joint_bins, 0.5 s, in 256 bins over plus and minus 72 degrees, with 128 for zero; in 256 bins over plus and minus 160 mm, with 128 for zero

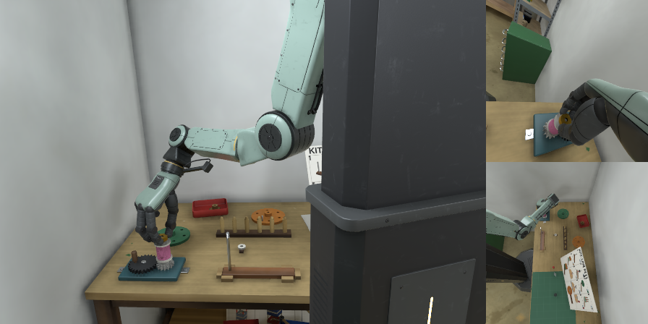R joints -33 11 75 37 -88 -92, 379 335 870, 0 -1 -100, -55 84 0, 18, tips 19 38 148, 32 74 150, 7 76 149, -13 49 70. Torso joints 834. Base. Camera -502 328 1321, 93 -24 -29, -26 -96 -5

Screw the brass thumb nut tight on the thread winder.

123 107 153 113 168 197 6 128 128 128 128 128 128 128 128 128 128 130 128 128 128 128 128
